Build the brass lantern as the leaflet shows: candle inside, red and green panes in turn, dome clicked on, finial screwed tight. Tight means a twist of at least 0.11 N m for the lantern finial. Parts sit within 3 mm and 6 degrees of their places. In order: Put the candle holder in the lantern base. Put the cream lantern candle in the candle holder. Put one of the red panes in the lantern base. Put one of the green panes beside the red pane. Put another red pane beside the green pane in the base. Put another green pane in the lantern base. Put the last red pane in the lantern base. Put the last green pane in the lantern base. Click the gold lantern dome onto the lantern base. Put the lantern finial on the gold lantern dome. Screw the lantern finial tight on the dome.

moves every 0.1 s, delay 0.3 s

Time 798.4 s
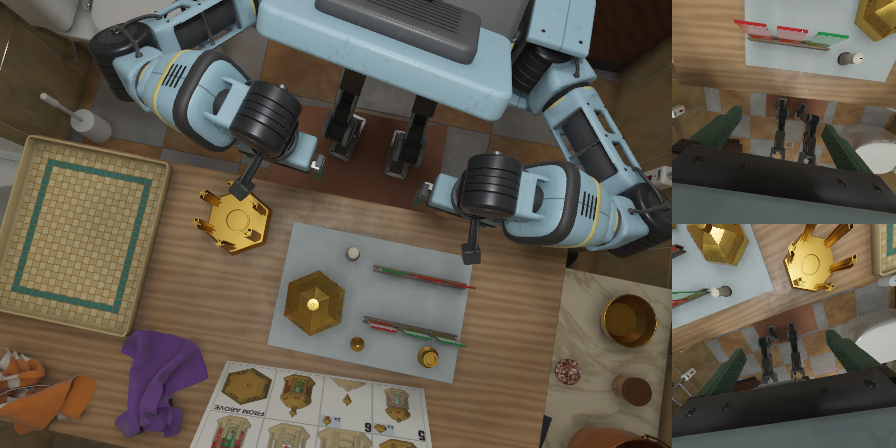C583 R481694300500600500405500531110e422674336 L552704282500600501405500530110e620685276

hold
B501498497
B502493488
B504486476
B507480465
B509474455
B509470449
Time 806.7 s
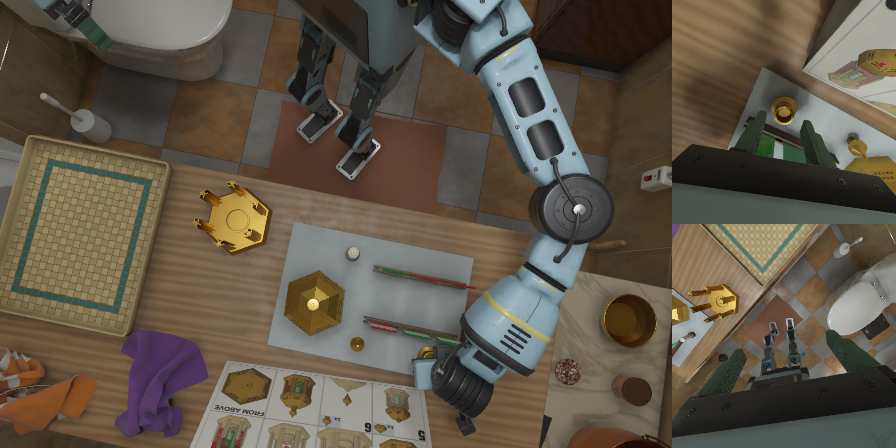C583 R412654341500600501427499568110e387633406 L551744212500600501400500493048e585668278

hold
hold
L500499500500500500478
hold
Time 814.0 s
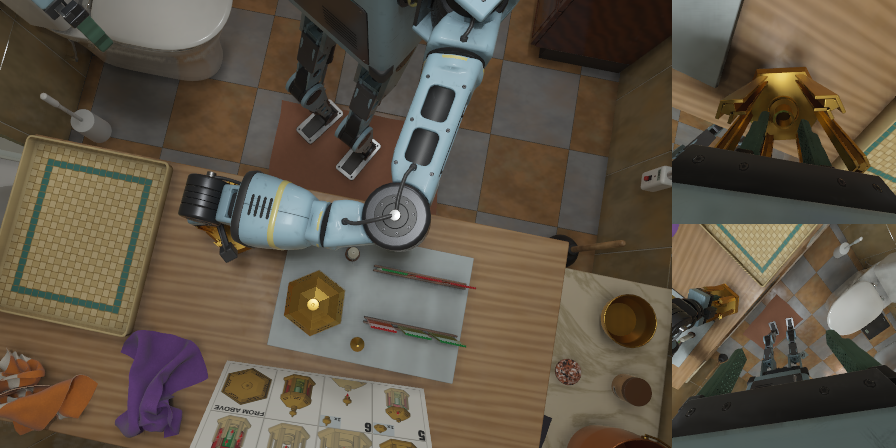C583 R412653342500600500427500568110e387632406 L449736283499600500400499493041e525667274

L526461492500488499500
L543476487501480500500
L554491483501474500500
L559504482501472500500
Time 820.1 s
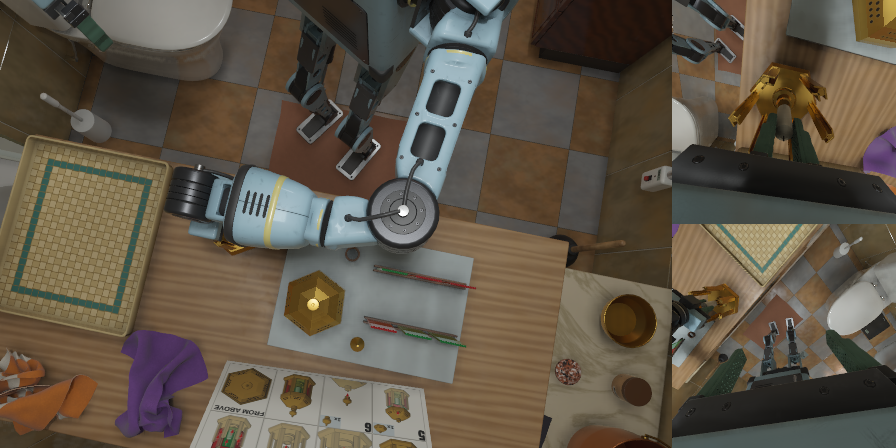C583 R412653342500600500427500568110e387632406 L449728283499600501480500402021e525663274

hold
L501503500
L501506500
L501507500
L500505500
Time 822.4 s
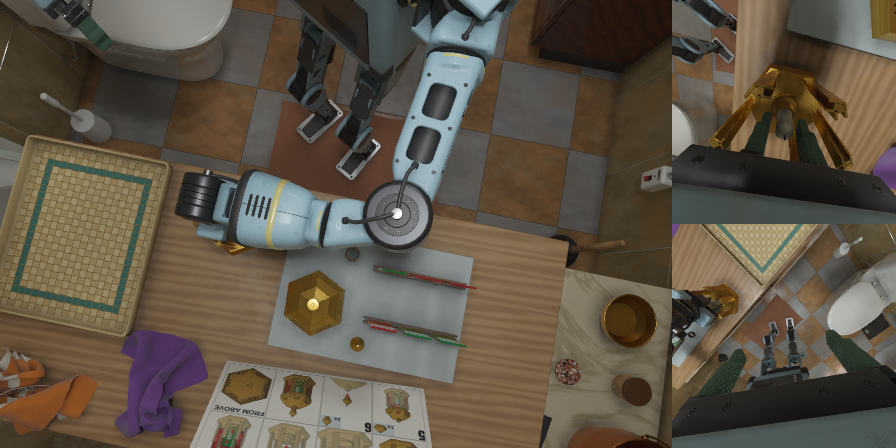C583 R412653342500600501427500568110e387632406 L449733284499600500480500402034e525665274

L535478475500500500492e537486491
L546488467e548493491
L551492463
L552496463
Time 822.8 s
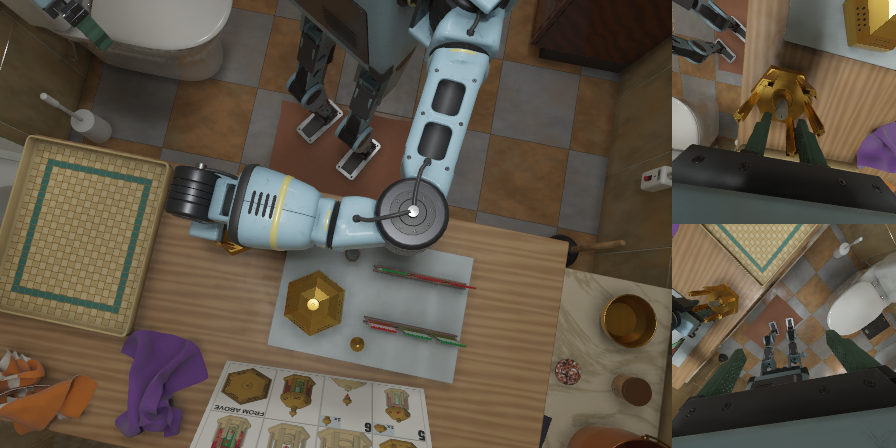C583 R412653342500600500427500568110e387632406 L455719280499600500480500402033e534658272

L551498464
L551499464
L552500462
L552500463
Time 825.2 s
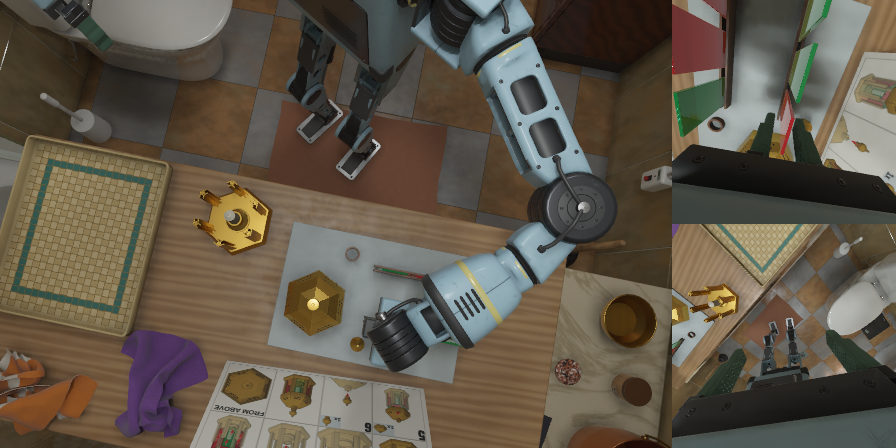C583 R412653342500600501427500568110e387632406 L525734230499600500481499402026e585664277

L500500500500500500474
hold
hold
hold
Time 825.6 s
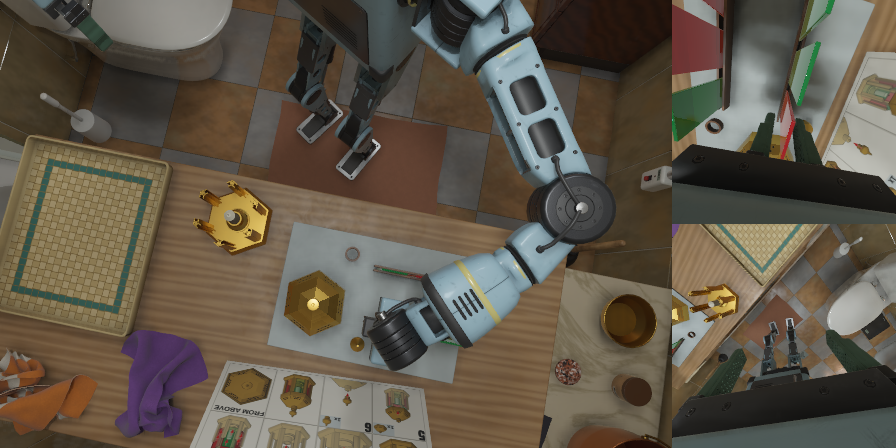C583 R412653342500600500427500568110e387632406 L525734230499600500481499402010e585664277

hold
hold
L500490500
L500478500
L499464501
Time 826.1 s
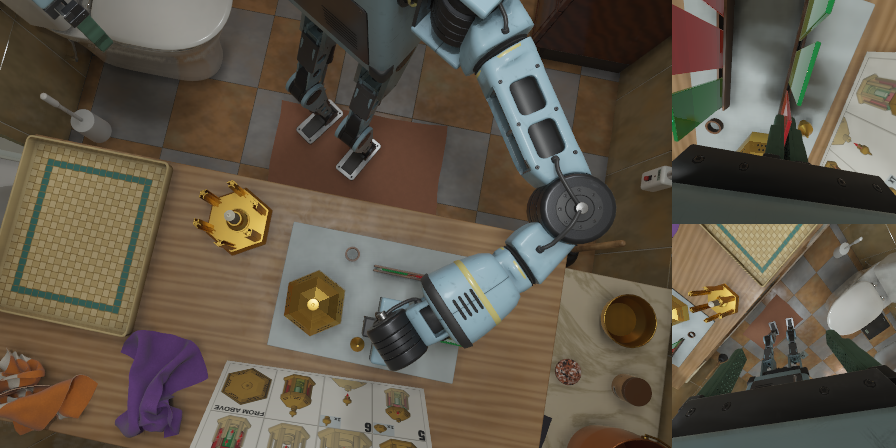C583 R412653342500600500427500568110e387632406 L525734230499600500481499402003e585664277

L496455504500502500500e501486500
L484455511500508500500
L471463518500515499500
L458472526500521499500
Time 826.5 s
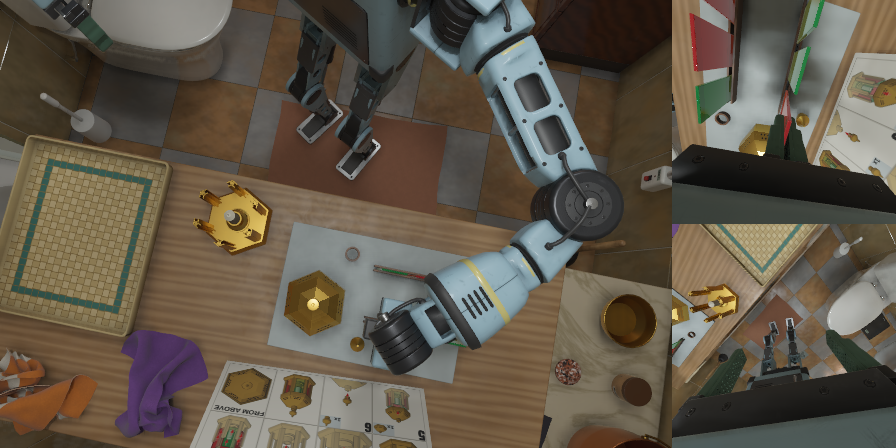C583 R412653342500600500427500568110e387632406 L525720231498600499480499402003e586661278

L450478531500525500500
L448483534501527500500
L447486533501527500500e462490491
L446488534500527500500e458489493
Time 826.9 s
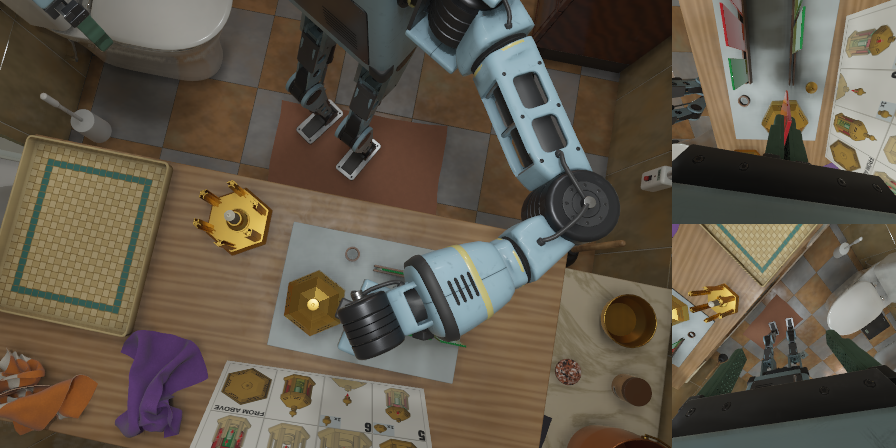C583 R412653342500600501427500568110e387632406 L508707241499600499453499412003e577657275

L445488535500527500500e455490495
L445489535500527500500
L447488533500527500500
L446487534500527500500
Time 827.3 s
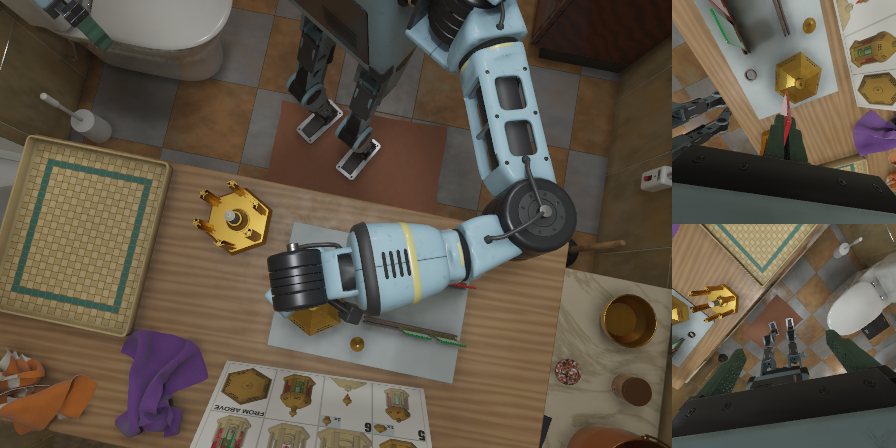C583 R412653342500600500427500568110e388632406 L484701256500600500421500439003e559652271

L446487534500527500500
L446489535500527500500
L447491534500526501500
L450496532500525500500e451494517
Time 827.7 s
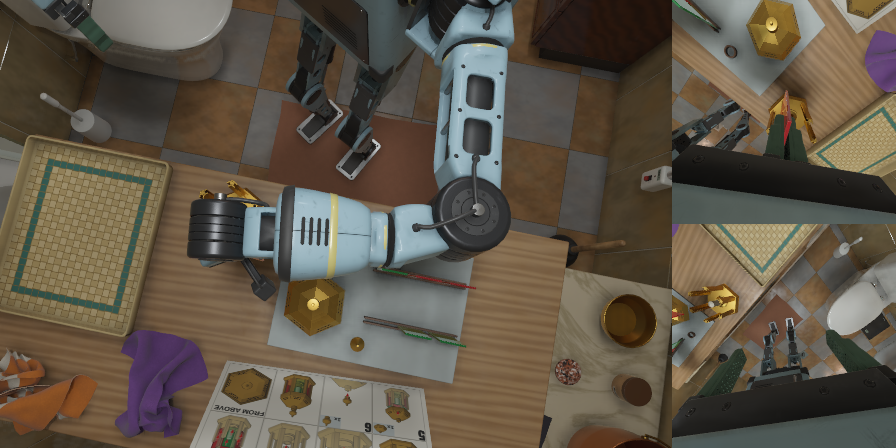C583 R412653342500600501427499568110e388632406 L461696270500600500403500476003e537649272

L458502527500522500500e458497517
L474509517500514501500e475503511
L489511506500505501500
L499509500
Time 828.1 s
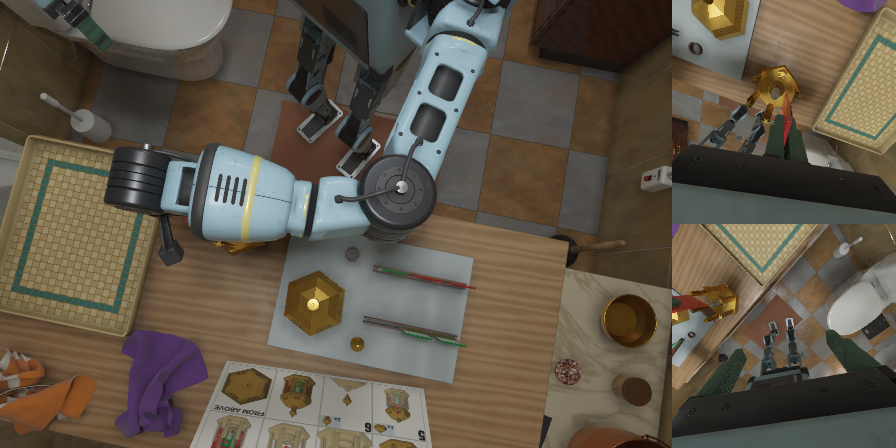C583 R412653342500600501427499568110e387633406 L439694284501600501401501513003e515648279

hold
hold
hold
hold
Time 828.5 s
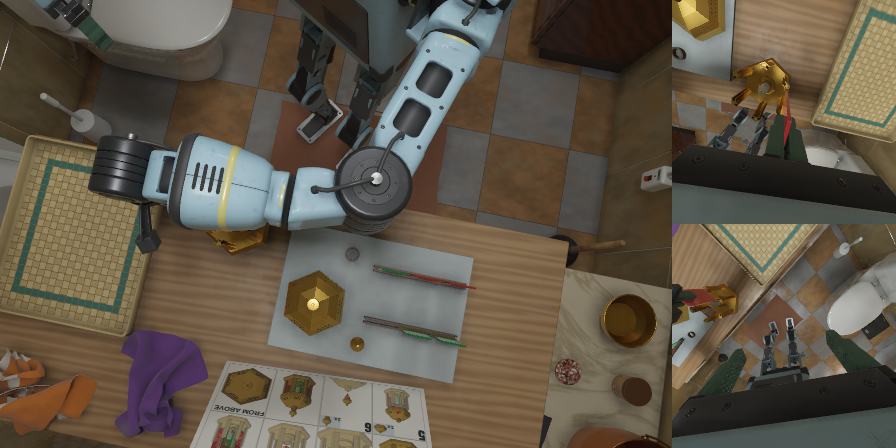C583 R412653341500600501427500568110e388632406 L437698285500600501401500517003e513649280

hold
L501504501500501500500
L501508502
L500509501500501500500
L500508500
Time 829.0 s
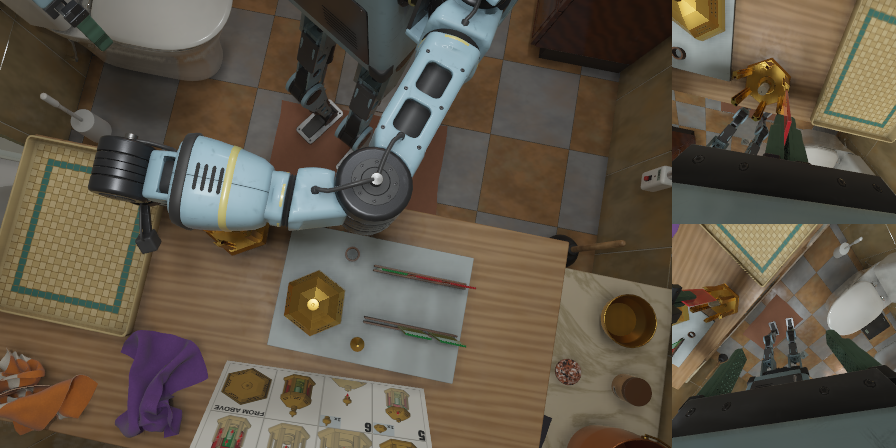C583 R412653342500600500427500568110e388632406 L436697285500600500401500517003e513649280

L500508500
L500507500
hold
L500501500
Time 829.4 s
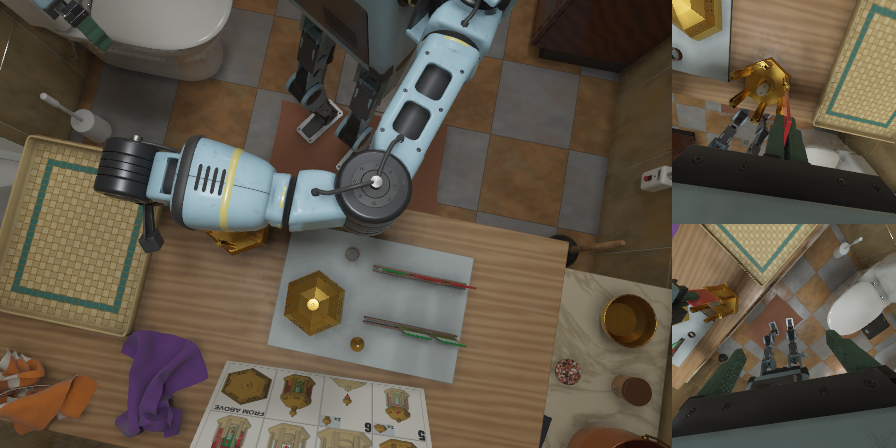C583 R412653342500600500427500568110e388632406 L437701286500600500402500518003e513651280

hold
hold
L500508500
L500518500
L500527500
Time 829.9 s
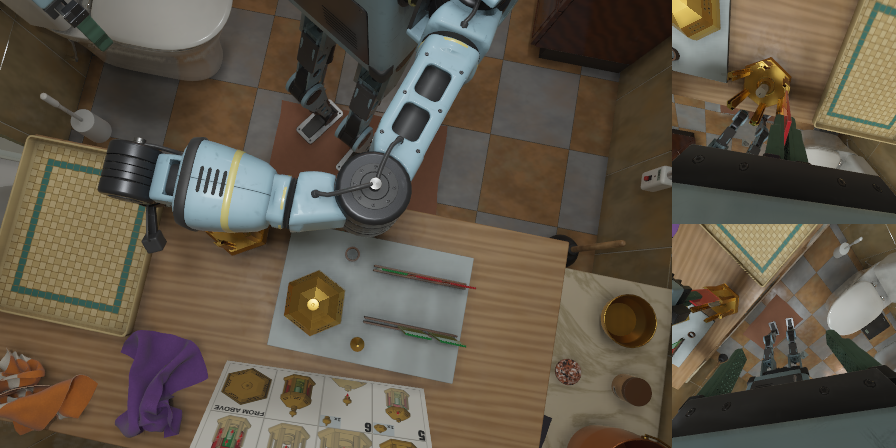C583 R412653342500600500427500568110e388632406 L437703286500600500402500518003e513652280

L500532500
L500535500
L500535500
L500531500
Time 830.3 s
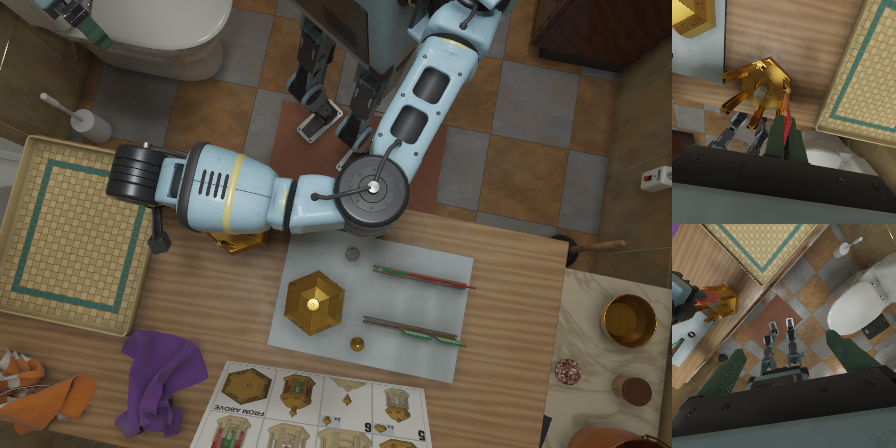C583 R412653342500600501427500568110e388632406 L436711286500600500402500518003e513657279

L500527500
L500518500
L500512500500500500519
L500505500
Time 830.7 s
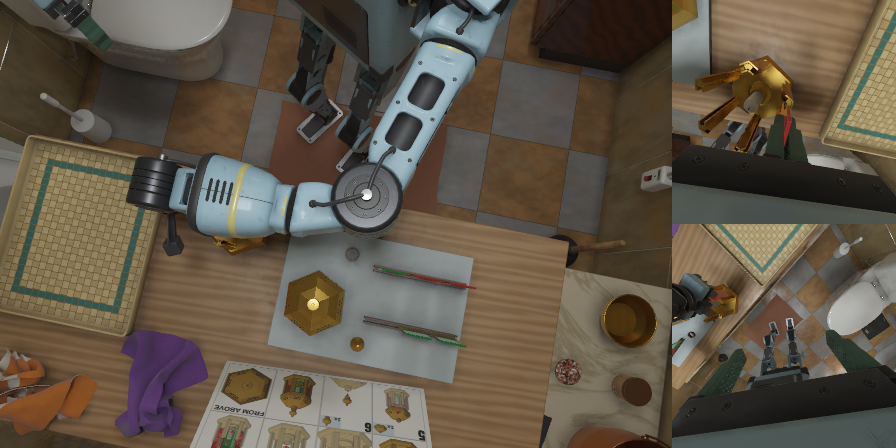C583 R412653342500600500427500568110e388632406 L436726286500600500402500518003e513664279

hold
hold
hold
hold
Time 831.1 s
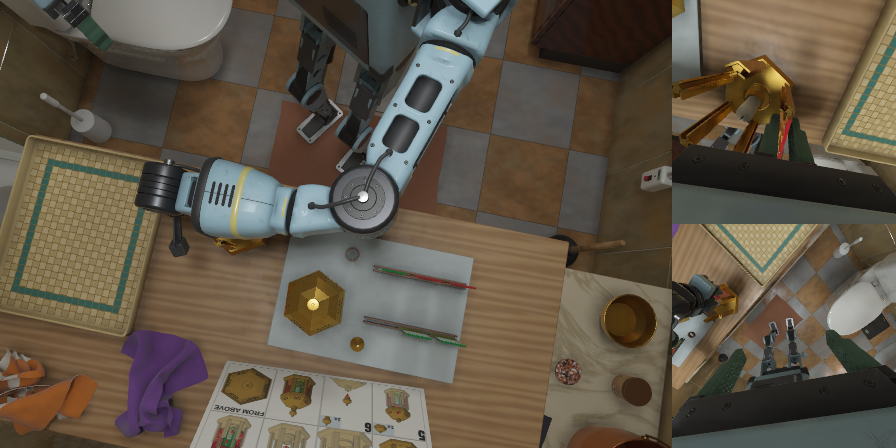C583 R412653342500600500427500568110e388632406 L436730286500600500402500518022e513666279

hold
L500491500
L500480500
L501465499500499500500
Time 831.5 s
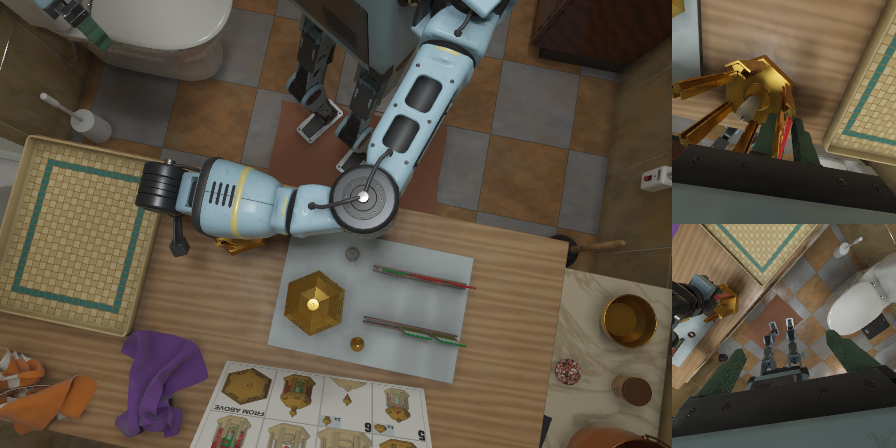C583 R412653342500600500427500568110e388632406 L437730286500600501402500518022e513666279

L505456498500497500500
L522463493500490500500
L541477487500481500504
L553488483500475500500e552491482
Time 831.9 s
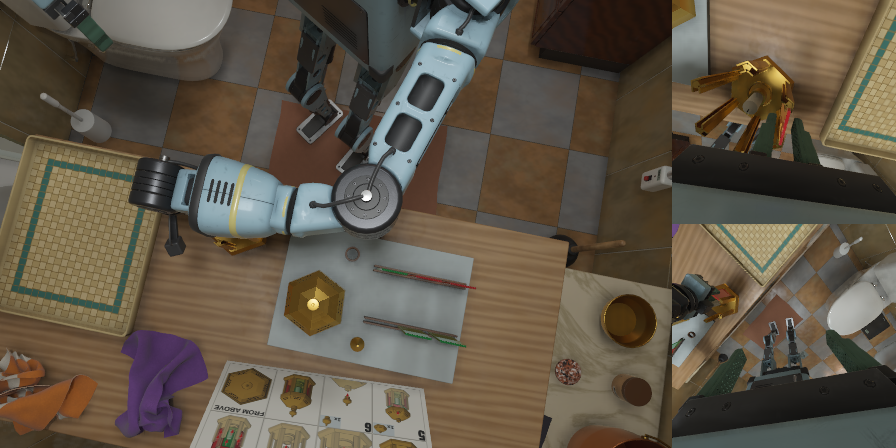C583 R412653342500600500427500568110e388632406 L437719285500600501401500517022e514659278

L558493481500472500500e557493485
L560497481501471500500e560497489
L561497481501471500500
L562499481501471499500
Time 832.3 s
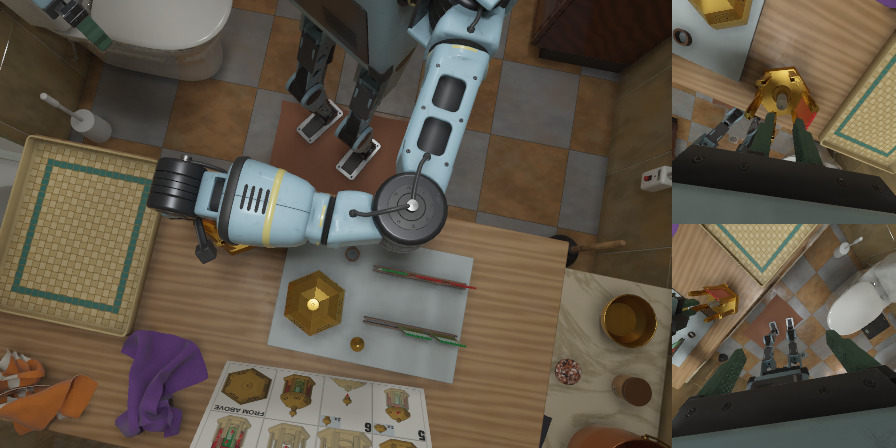C583 R412653341500600501427500568110e387632406 L458710279499600500402499482026e535655272

L562500480500471499500
L561500480500471500500
L562499479501470500500
L561499479501471499500
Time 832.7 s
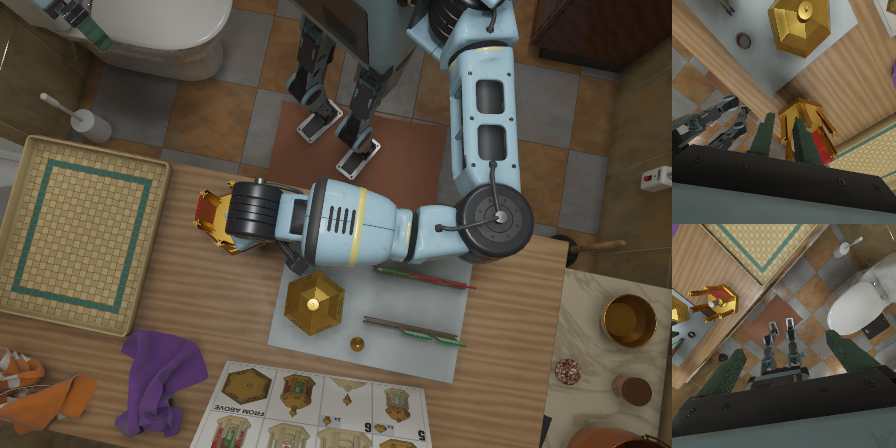C583 R412653342500600500427500568110e387632406 L482709272499600500415499447026e562656271

L560500480500472499500
L558502481500472500500
L554506483500474500500
L541518488500481499500
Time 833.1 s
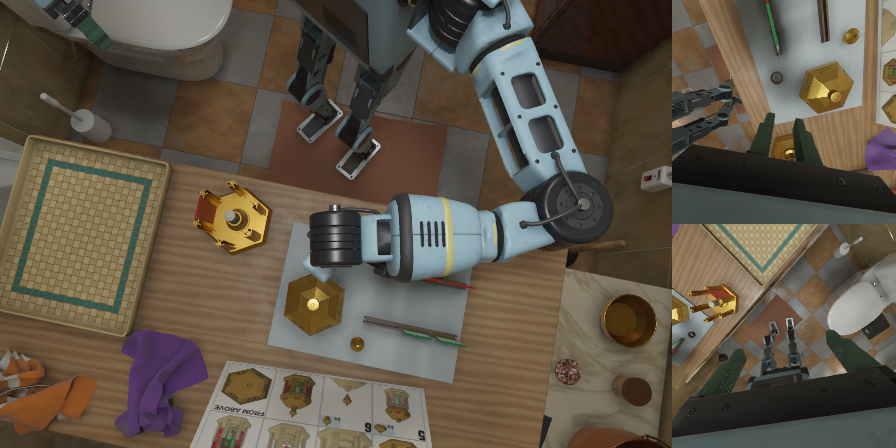C583 R412653342500600500427500568110e387632406 L512709262499600500451499413026e587658278

L526528492500488499500
L511527496500494499500
L503519498
L500510500
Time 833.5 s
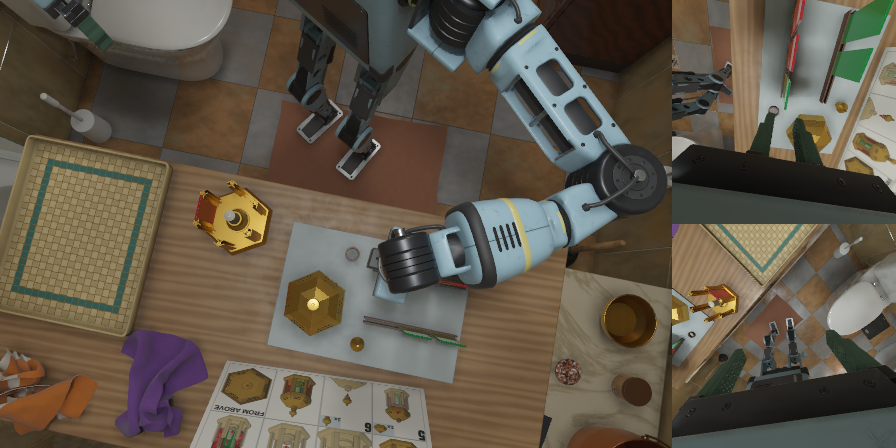C583 R412653342500600500427500568110e387632406 L529714257499600500477500403026e601661287

hold
hold
hold
L499507500
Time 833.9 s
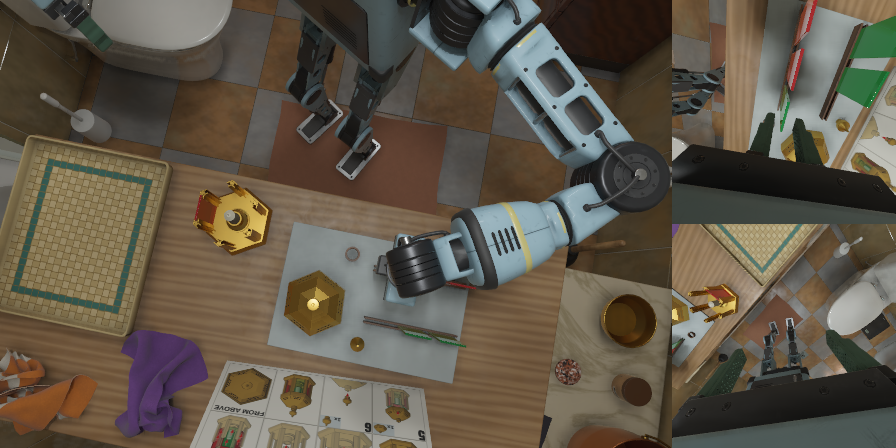C583 R412653342500600500427500568110e387632406 L531721256499600500481500402026e601662287

L499515501
L500524501
L500527501500500501500
L500523501
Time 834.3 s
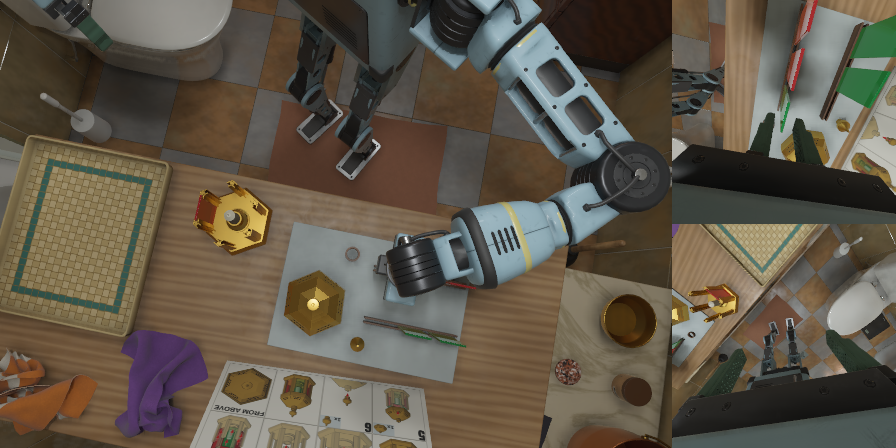C583 R412653342500600500427500568110e387632406 L530723257499600500480500402026e601662287

L500514500
L500506500
L500502500
hold
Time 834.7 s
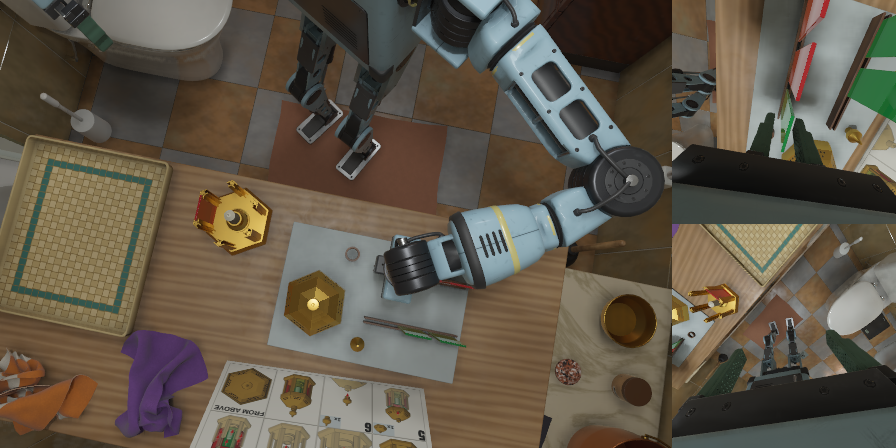C583 R412653342500600500427500568110e387632406 L531734257499600500481500402026e600664286

L500500500500500500474
hold
hold
hold
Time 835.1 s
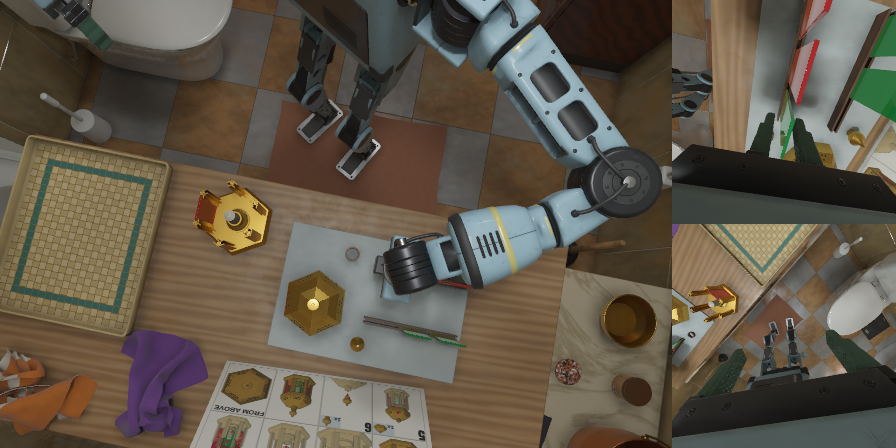C583 R412653342500600500427500568110e387632406 L530734257499600500480500402025e600664286

hold
L500500500
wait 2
L500490500
L500479500
L499464500
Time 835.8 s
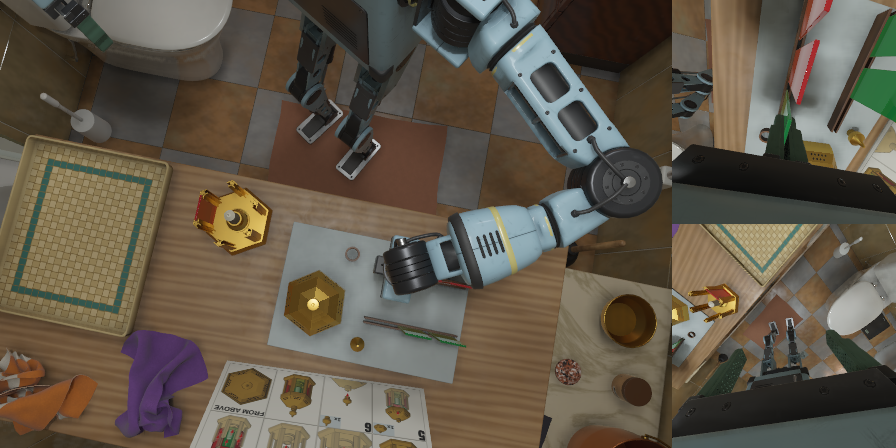C583 R412653342500600500427500568110e387632406 L530734257499600500481500402003e600664286

L495455501
L481455504500503500500e487489491
L465462507501506500500
L451469509500508499500
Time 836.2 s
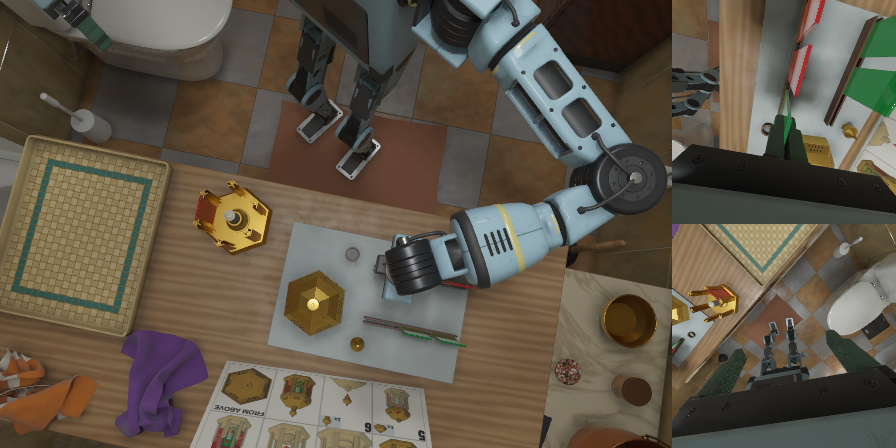C583 R412653342500600500427500568110e388632406 L530720257498600500481499402003e601662287

L443478511500509499500
L438482512500510500500
L438485512500510501500
L439486512500510501500e443487487
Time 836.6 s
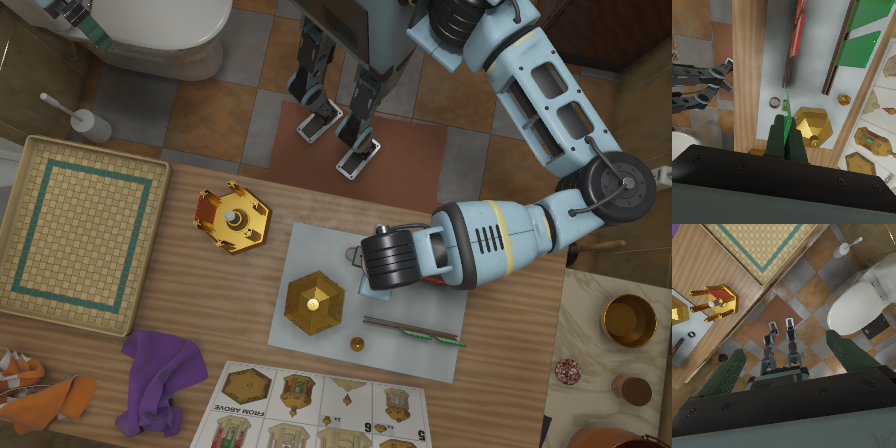C583 R412653342500600501427500568110e388632406 L514707260499600500471500404003e585657278

L439486512500510500500e441486491
L438485512500510500500e440488496
L436486513500511501500e438490501
L436485512499511501500
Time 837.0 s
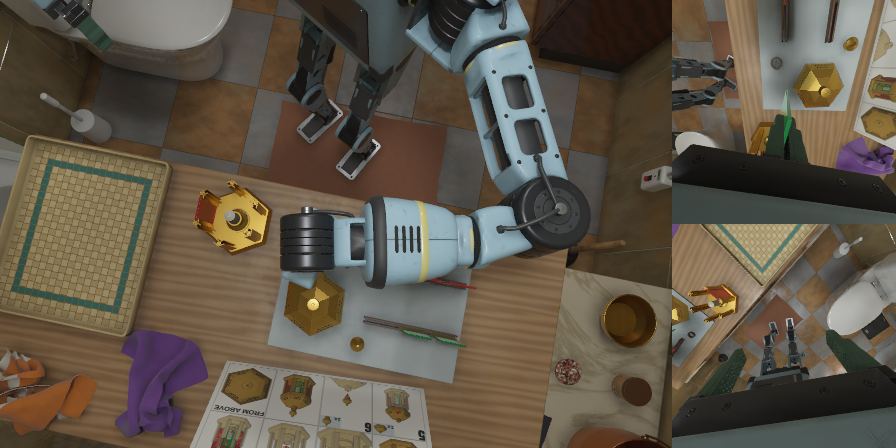C583 R412653342500600500427499568110e388632406 L487700265499600501457500410003e560652271

L438488512499510501500
L441494512500509501500
L450500510500508500500
L468507506500506500500
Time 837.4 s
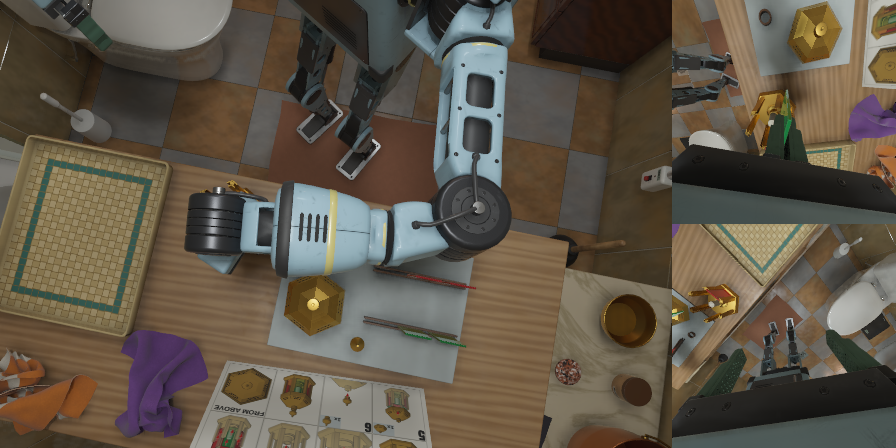C583 R412653342500600500427500568110e388632406 L459694270499600501443500418003e532648273

L487512502499502501500
L498510499
hold
hold
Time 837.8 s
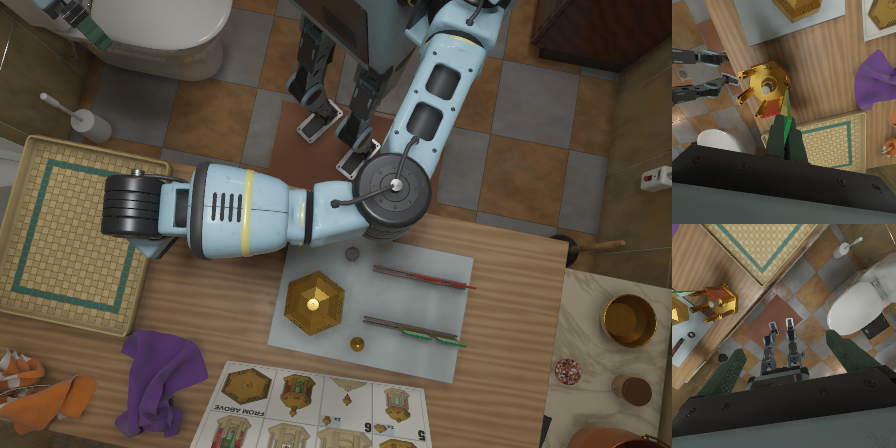C583 R412653342500600501427500568110e388632406 L441695274500600501435501424003e517649278

hold
L500505500
L501509500
L501510500
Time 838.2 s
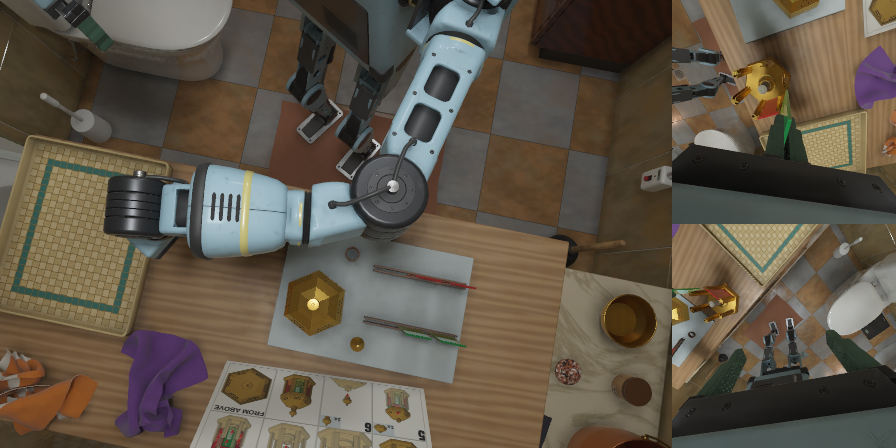C583 R412653342500600500427500568110e388632406 L441697274499600500435500424003e518649278

L500509500
L500508500
L500507500
L500504500
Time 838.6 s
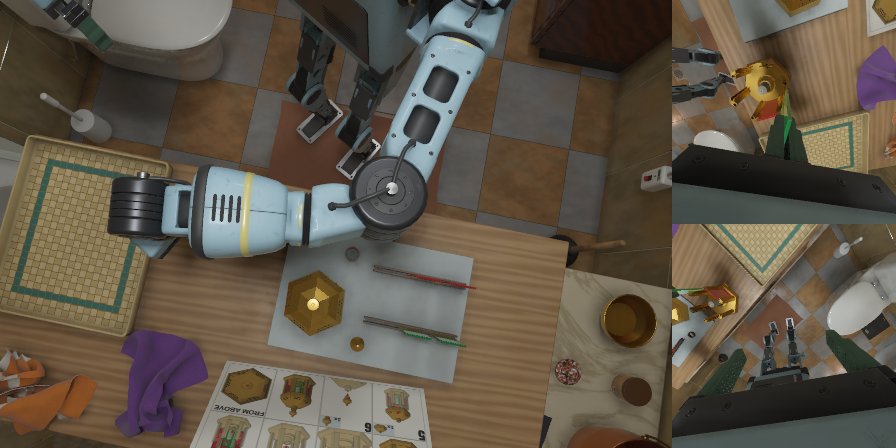C583 R412653342500600501427500568110e388632406 L441700274499600501436500424003e518651278

hold
hold
L500508500
L500517500
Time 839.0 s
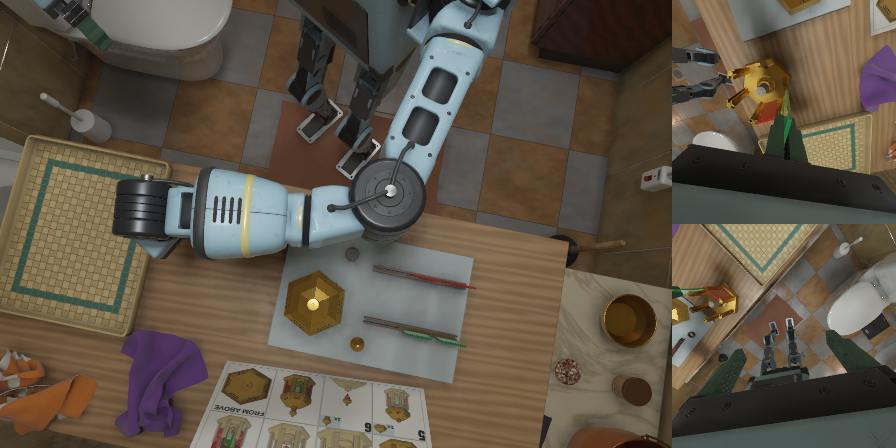C583 R412653342500600500427500568110e388632406 L441703274499600500436500424003e518652277

L500527500
L500532500
L500534500
L500533500
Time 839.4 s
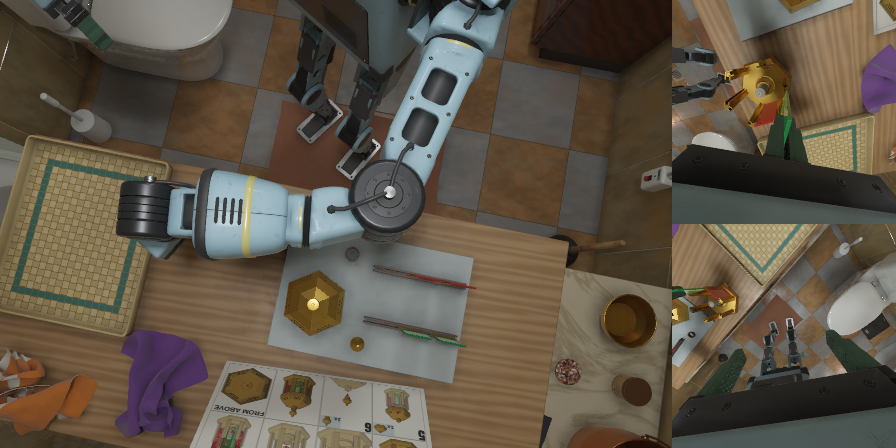C583 R412653342500600500427500568110e388632406 L441710274499600501436500424003e518656277

L500531500
L500526500
L500519500
L500512500500501500519
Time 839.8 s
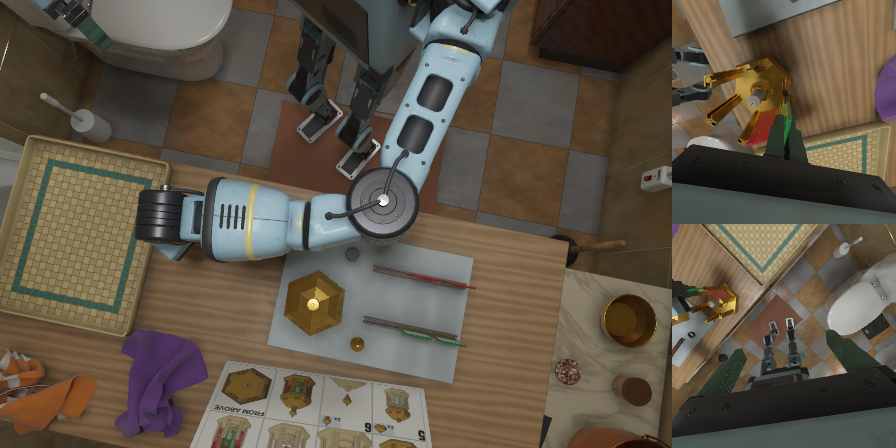C583 R412653342500600500427500568110e388632406 L441723274499600501436500424003e518663277

L500505500
L500502500500500500500
hold
hold
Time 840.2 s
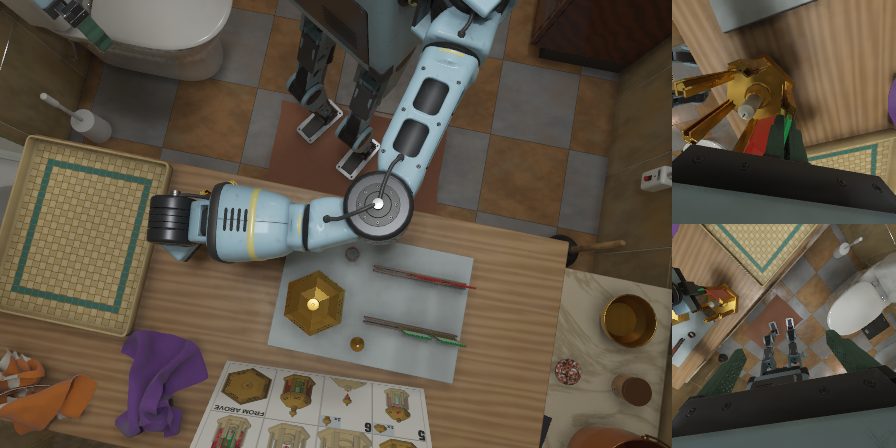C583 R412653342500600500427500568110e388632406 L441730274499600501435500424012e517666277

hold
L501490500
L501478500
L501463500
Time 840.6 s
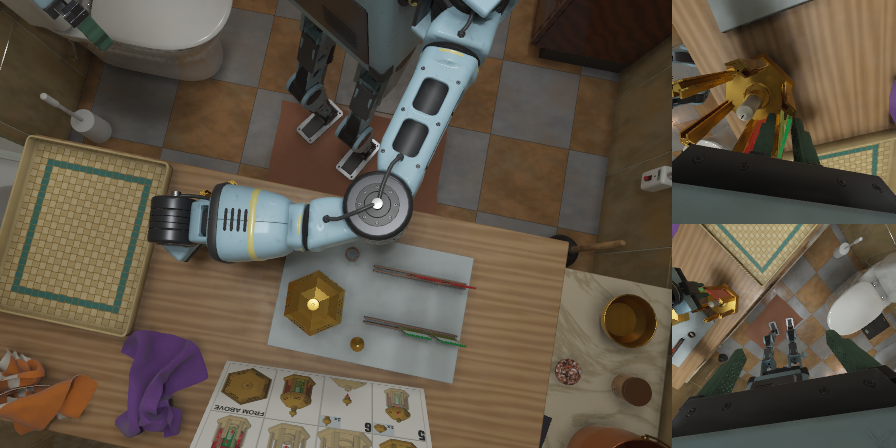C583 R412653342500600500427500568110e388632406 L441730274499600501435500424022e517666277

L504455500500499500500e505474498
L520458496500497500500
L538469492500495500504
L553483489501493500500
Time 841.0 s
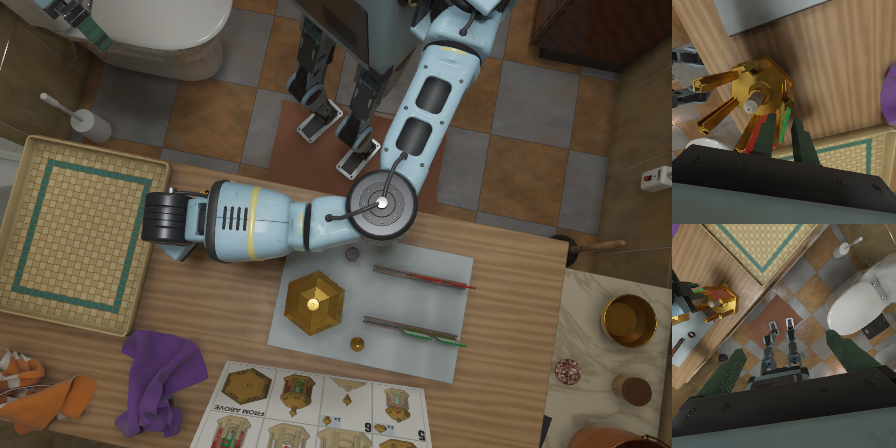C583 R412653342500600500427500568110e388632406 L442716274499600500436499424022e519658276

L562494488501492499500
L565502487500491499500
L565504487500491499500
L565505487501491500500
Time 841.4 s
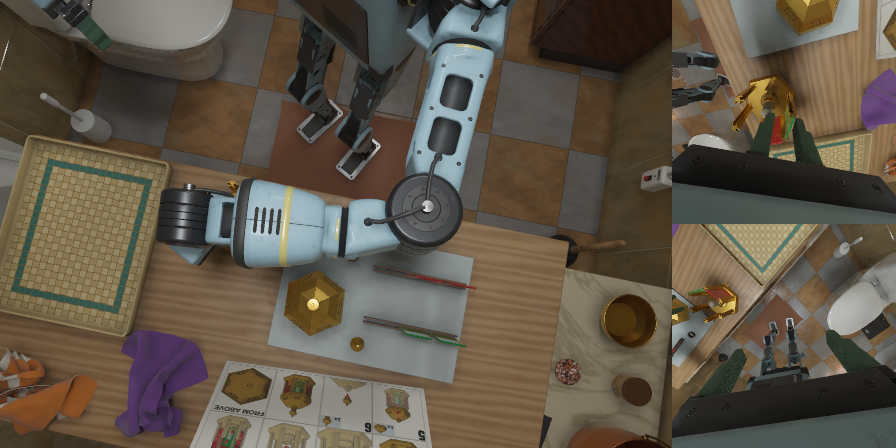C583 R412653342500600500427500568110e388632406 L459707270498600500442499419026e540654271

L565506486501491500500
L566506486500491499500
L564506488500491499500
L564506488500491499500
